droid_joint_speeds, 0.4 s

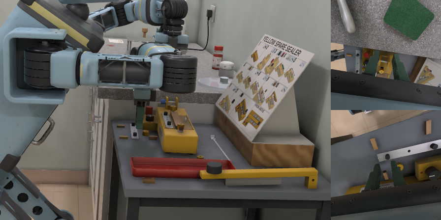R joints 124 9 -93 117 -90 87 -72, 345 26 48, 1 0 -100, 0 100 0, 24. L joints 144 55 -94 114 -72 98 -30, 452 259 187, 0 0 -100, 100 -1 0, 30. Torso joints 334. Base. Camera 217 -1636 536, 12 96 -25, 99 -10 9

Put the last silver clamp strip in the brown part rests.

[0.14, 0.36, 0.19, -0.26, 0.24, 0.19, -0.61, 0.78, 0.00, 0.00, 0.00, 0.00, 0.00, 0.00, 0.00, 0.73, 0.000, 0.000, 0.000, 0.000]
